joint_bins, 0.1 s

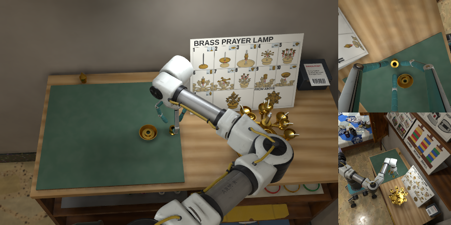R joints 74 58 -81 107 79 -87 -75, 562 -317 73, 0 0 -100, -55 83 0, 42, tips 0 -27 200, 23 14 200, -24 14 199. Torso joints 366. Base. Camera -124 -221 1183, 55 -6 -83, -7 -100 3

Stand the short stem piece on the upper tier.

128 128 128 128 128 128 128 61 128 128 128 128 128 128 128 128 128 128 128 128 128
